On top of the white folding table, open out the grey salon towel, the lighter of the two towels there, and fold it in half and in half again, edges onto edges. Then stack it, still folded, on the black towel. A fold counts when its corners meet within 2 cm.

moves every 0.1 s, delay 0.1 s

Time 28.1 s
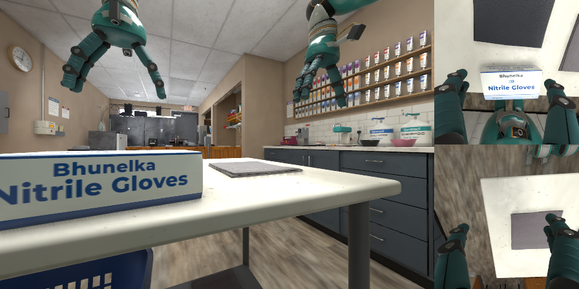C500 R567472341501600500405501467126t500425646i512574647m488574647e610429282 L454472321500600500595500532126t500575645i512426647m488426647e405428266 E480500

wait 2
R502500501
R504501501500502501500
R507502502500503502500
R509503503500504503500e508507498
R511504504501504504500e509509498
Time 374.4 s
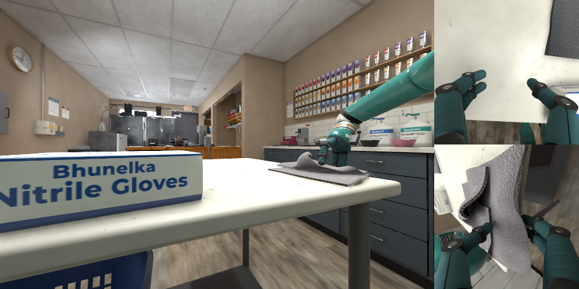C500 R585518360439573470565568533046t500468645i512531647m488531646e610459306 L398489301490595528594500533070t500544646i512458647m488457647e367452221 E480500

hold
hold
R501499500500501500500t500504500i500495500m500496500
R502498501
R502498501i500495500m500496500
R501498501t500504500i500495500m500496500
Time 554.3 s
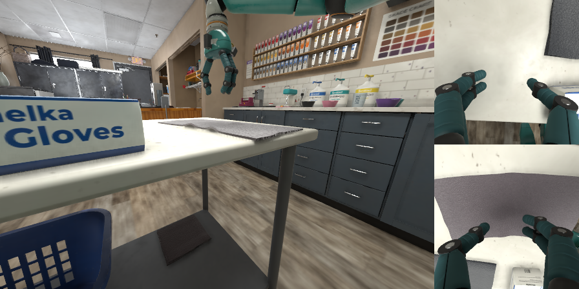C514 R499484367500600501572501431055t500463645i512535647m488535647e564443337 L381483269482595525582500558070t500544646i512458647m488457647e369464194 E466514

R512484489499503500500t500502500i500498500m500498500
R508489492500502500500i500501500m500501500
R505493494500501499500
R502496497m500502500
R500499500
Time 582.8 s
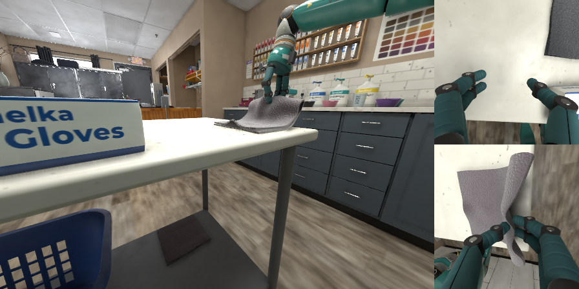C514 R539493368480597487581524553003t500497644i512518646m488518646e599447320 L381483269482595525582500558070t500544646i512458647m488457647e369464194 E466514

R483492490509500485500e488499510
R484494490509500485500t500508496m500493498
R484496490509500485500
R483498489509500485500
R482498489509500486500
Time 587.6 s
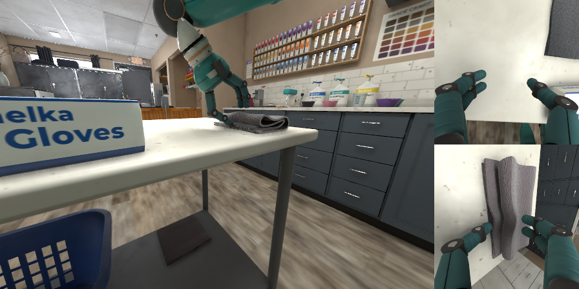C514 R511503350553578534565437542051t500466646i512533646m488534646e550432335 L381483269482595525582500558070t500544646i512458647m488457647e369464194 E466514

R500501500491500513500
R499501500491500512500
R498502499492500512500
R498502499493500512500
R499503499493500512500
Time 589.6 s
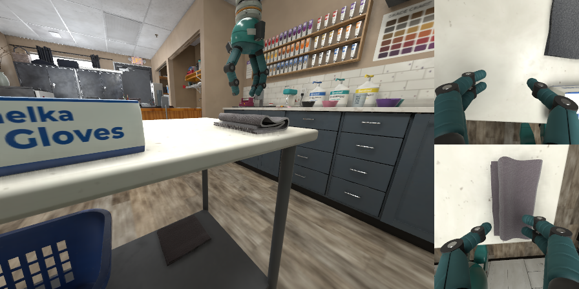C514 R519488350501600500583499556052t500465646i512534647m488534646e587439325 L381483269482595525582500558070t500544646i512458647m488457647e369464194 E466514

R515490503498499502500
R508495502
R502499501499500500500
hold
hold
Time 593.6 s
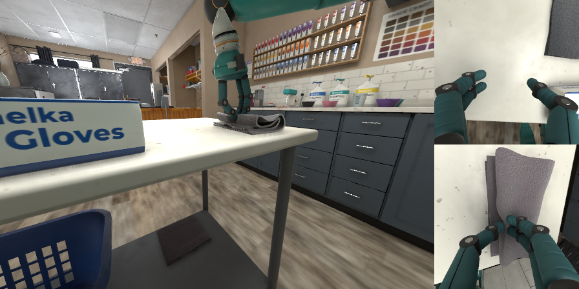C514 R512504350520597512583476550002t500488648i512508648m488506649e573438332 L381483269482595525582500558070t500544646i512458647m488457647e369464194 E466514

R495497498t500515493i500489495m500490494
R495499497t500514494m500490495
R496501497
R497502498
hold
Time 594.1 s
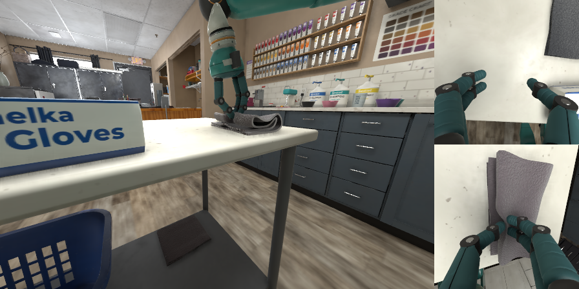C514 R510503349520597512583476550001t500490647i512508648m488507648e571438333 L381483269482595525582500558070t500544646i512458647m488457647e369464194 E466514

R500501500
hold
hold
R500496500e500495498
R500492500
R499488499
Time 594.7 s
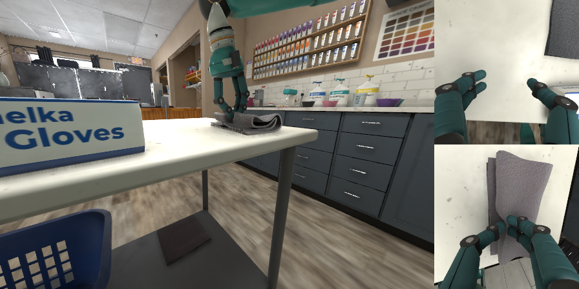C514 R510502349520597512583476550001t500490647i512508648m488507648e571437333 L381483269482595525582500558070t500544646i512458647m488457647e369464194 E466514

R499487499
R498488499
R497490498500499500500
R494493497
R493498497
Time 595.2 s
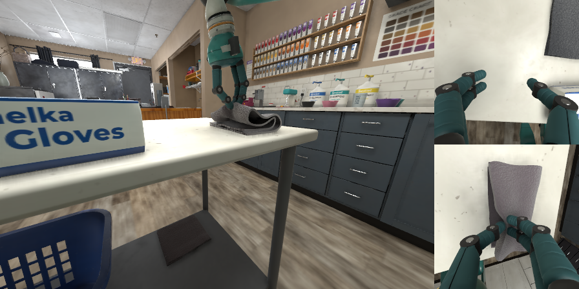C514 R509496348520597513583476551001t500490647i512508648m488507648e570435332 L381483269482595525582500558070t500544646i512458647m488457647e369464194 E466514

R493503497
R494508497
R495510497
R497511498
R498510499
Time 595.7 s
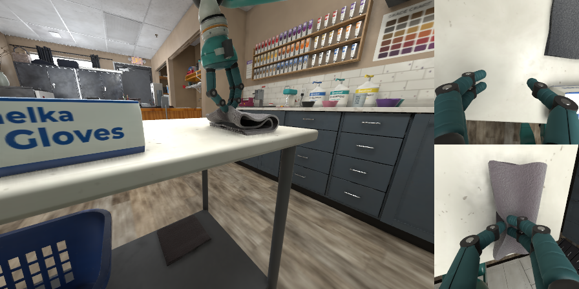C514 R505499347520597513583476551001t500490647i512508648m488507648e567435333 L381483269482595525582500558070t500544646i512458647m488457647e369464194 E466514

R498509500
R499505500
hold
hold
R500502500500501500500i500489496
R499504500500503500500t500502497i500500498m500501498
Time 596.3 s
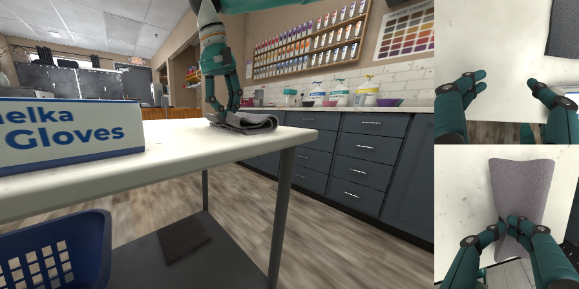C514 R505502346520597513583476551001t500490647i512508648m488507648e566436334 L381483269482595525582500558070t500544646i512458647m488457647e369464194 E466514

R498504499499504501500t500482500i500520500m500521500
R498503499499504502500t500468499i500532499m500527500
R498502499498502504500t500468500i500528500m500532500
R497502499498500505500t500480499i500521499
R498502499498500505500t500492499i500510499
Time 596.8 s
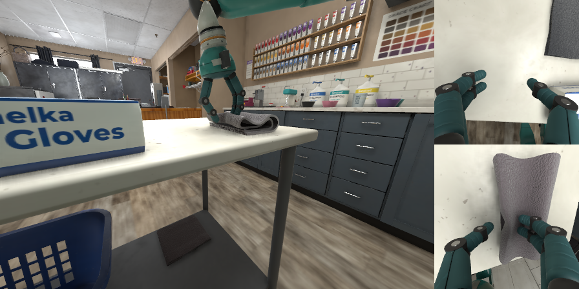C514 R504504346518598510586480546051t500463647i512533648m488531648e567437334 L381483269482595525582500558070t500544646i512458647m488457647e369464194 E466514

R498502499497500504500m500505499
R498502499497500504500
R498502499498500505500
R498501498
R497499498
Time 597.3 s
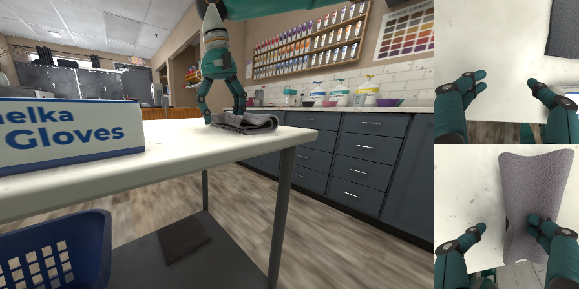C514 R503505345509599505587489547070t500456646i512543647m488543647e570438333 L381483269482595525582500558070t500544646i512458647m488457647e369464194 E466514

R496493499
R498485499e498492497
R501479499499500501500
R505474501498500502500
R516471504497500504500
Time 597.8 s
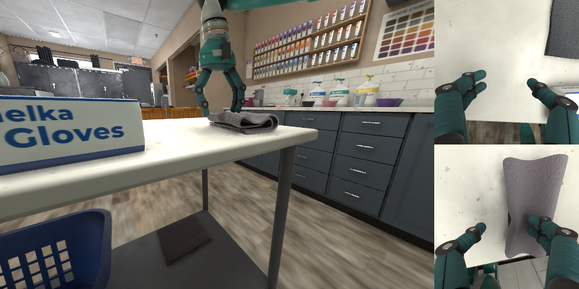C514 R502499344508600505588491547070t500456646i512543647m488543647e570436332 L381483269482595525582500558070t500544646i512458647m488457647e369464194 E466514

R526470506497499506500
R529475506497499506500
R526481506497500505500
R519487505497500504500
R513491503498500503500
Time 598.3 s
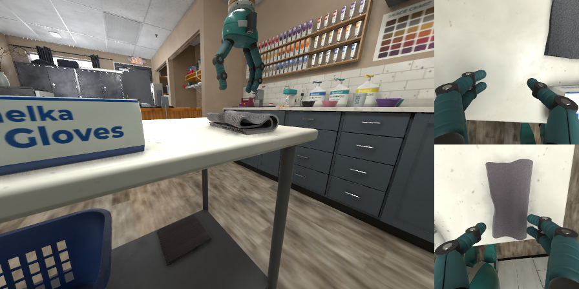C514 R513485347498600499588502548070t500456646i512543647m488543647e584437327 L381483269482595525582500558070t500544646i512458647m488457647e369464194 E466514

R507495501
hold
hold
hold
R499502501500496499500
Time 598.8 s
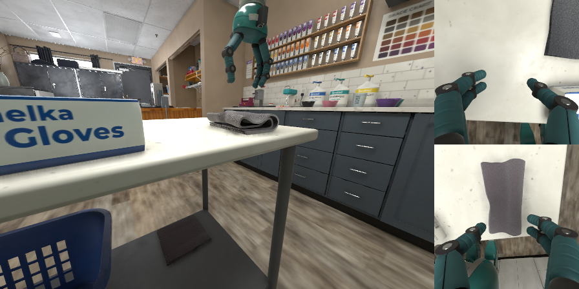C514 R517483348495600498587505548070t500456646i512543647m488543647e588438325 L381483269482595525582500558070t500544646i512458647m488457647e369464194 E466514

R499503501500491499500
R498504501501486500500
R498505501501484500500
R498505501501483500500
R497505501501482499500
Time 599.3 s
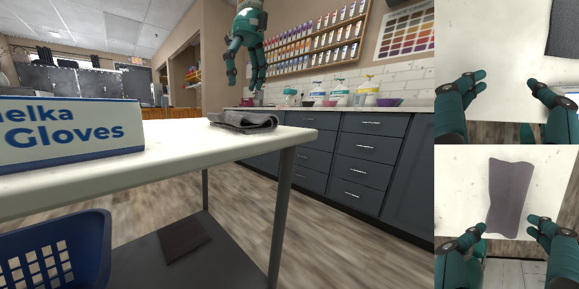C514 R516485348497600498575504566070t500456646i512543647m488543647e587439325 L381483269482595525582500558070t500544646i512458647m488457647e369464194 E466514

R497506500500482499500e497497501
R497506501500483500500
R498505501501483500500
R498505501501483499500
R497505501501483499500
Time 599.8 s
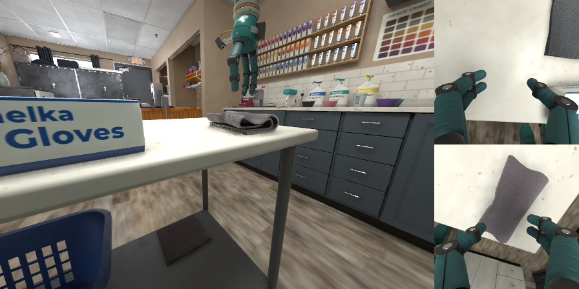C514 R515488349498600498549503587070t500456646i512543647m488543647e585438326 L381483269482595525582500558070t500544646i512458647m488457647e369464194 E466514

R497505501501483500500
R498505501501483500500
R498506501500483499500
R498506500500483499500
R497505501501483500500
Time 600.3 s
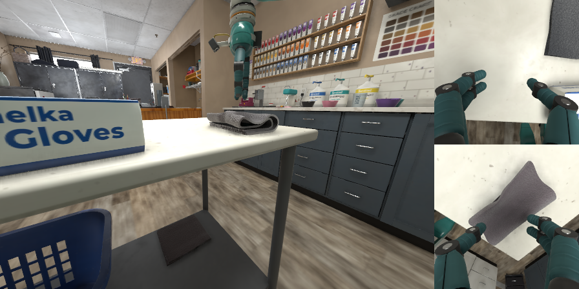C514 R513491349500600499519501598070t500456646i512543647m488543647e584439328 L381483269482595525582500558070t500544646i512458647m488457647e369464194 E466514

R498505501501483500500
R498506501501483499500
R497507501500483500500
R497508501500483500500e498498500
R498509501500483500500
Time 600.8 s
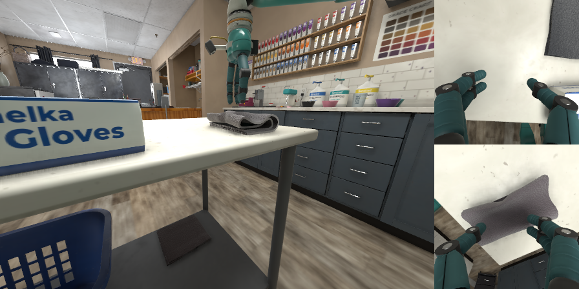C514 R512494350500600500486500599070t500456646i512543647m488543647e583440328 L381483269482595525582500558070t500544646i512458647m488457647e369464194 E466514

R498508501500483500500
R498508502500485500500
R498506502500489500500
R499504501500492500500
R499503500500494500500
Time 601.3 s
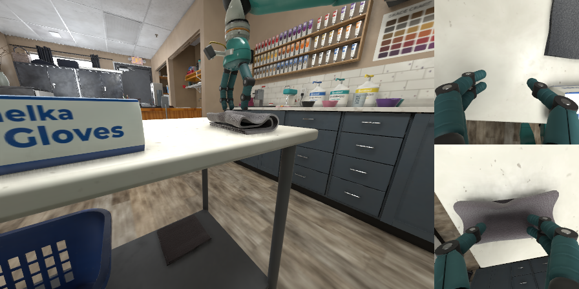C514 R511498351500600500460500592070t500456646i512543647m488543647e582440329 L381483269482595525582500558070t500544646i512458647m488457647e369464194 E466514

hold
R500501500
hold
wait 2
R500502500
R500504500
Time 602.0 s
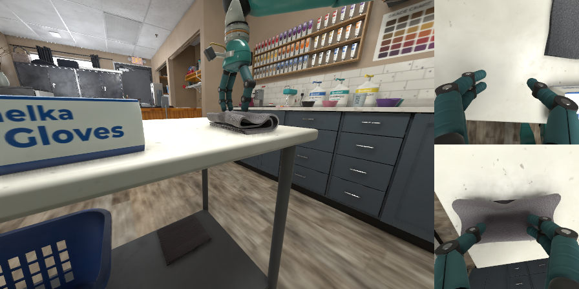C514 R511499351500600500457500590070t500456646i512543647m488543647e581440329 L381483269482595525582500558070t500544646i512458647m488457647e369464194 E466514

R500505500
R500505500
R500506500
R500506500
R500505500
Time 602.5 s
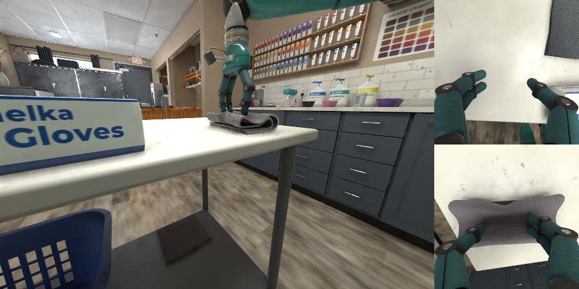C514 R511501351500600500457500590070t500456646i512543647m488543647e581441329 L381483269482595525582500558070t500544646i512458647m488457647e369464194 E466514

R500505500
R500505500
R500505500
R500505500
R501505500
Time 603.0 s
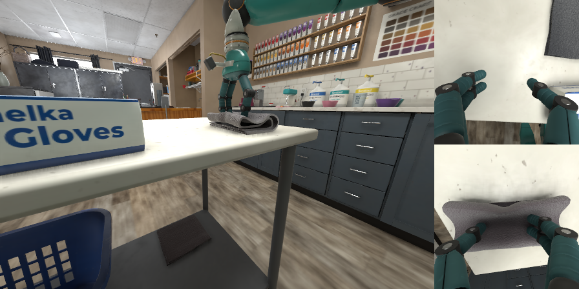C514 R510504351500600500457500590070t500456646i512543647m488543647e581441330 L381483269482595525582500558070t500544646i512458647m488457647e369464194 E466514

R501506500
R500506500
R500500500
hold
hold
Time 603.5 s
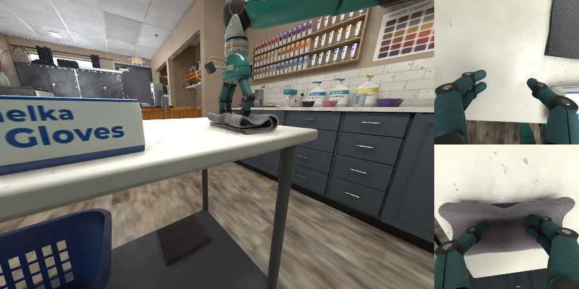C514 R511506351500600500457500590070t500456646i512543647m488543646e582442330 L381483269482595525582500558070t500544646i512458647m488457647e369464194 E466514

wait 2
Ri500500499
hold
R501501500500503500500t500501500m500501501
R502501501500508500500
R502500501500512500500
R503500502500515500500i500500501
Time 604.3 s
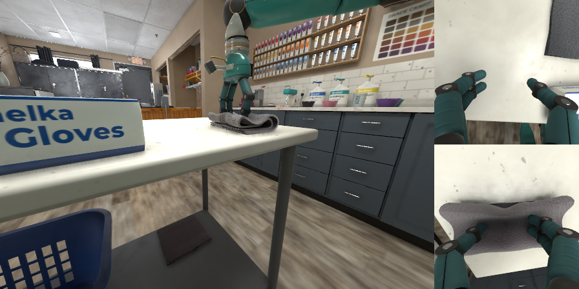C514 R511506351500600500462500592070t500456646i512543646m488543647e582442330 L381483269482595525582500558070t500544646i512458647m488457647e369464194 E466514

R503501502500517500500
R503502502499518500500
R504501502499518500500m500499499
R504501502500518500500t500499500
R503501501500518500500
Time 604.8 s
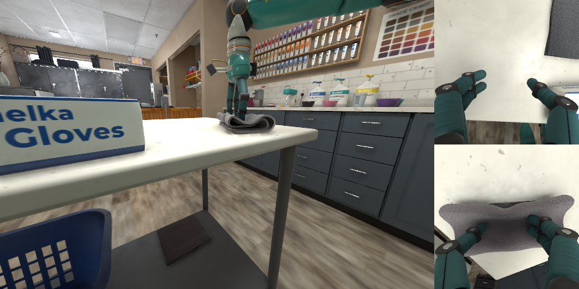C514 R513506352500600500492500600070t500457646i512543647m488544647e583442329 L381483269482595525582500558070t500544646i512458647m488457647e369464194 E466514

R503501501500518500500
R504501502500518500500
R504501502500517501500
R503501502500517501500
R503501502500518500500i500500499
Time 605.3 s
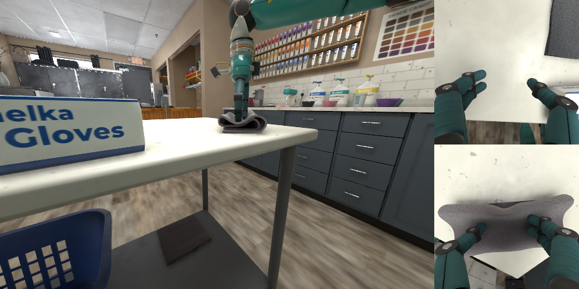C514 R514506353500600500526500597070t500456646i512543647m488543646e585443329 L381483269482595525582500558070t500544646i512458647m488457647e369464194 E466514

R503501502500518500500
R504501502500517500500m500500501
R504500502500517500500i500501500
R504501502500518500500
R504501502500518500500t500500499
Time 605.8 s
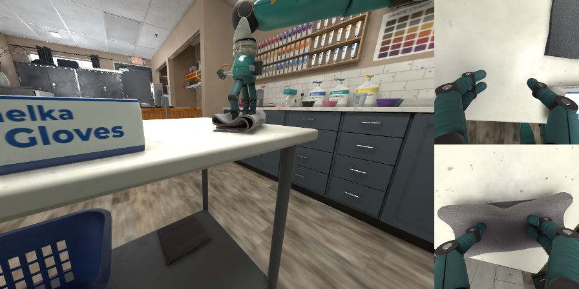C514 R516506353500600500556500583069t500456646i512542646m488543647e586443328 L381483269482595525582500558070t500544646i512458647m488457647e369464194 E466514

R504501503500517500500m500501500
R504501503500517500500
R505501502500518500500i500501501
R505501502500518500500
R504501502500517501500t500499501
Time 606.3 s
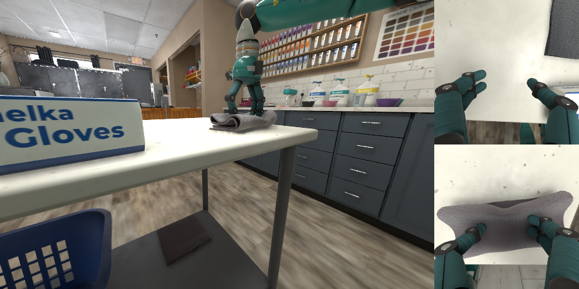C514 R518506355500600500580500560070t500456645i512543646m488543647e587444327 L381483269482595525582500558070t500544646i512458647m488457647e369464194 E466514

R504501503500517501500m500501500
R504501503500518500500
R504500502500518500500
R504500502500518500500
R504501503500518500500
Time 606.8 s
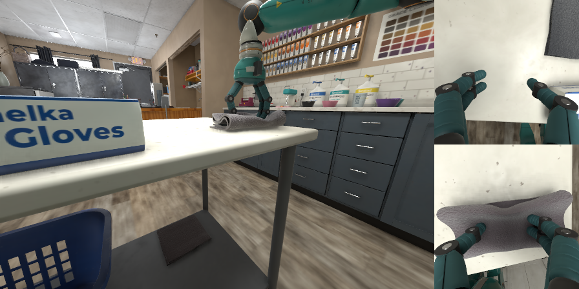C514 R521506356500600500595500530070t500455645i512543647m488543647e589444327 L381483269482595525582500558070t500544646i512458647m488457647e369464194 E466514

R504501503500518500500
R505501503500517500500t500500501
R505501503500517500500
R505501503500518501500t500501500i500500499
R506501503500518501500
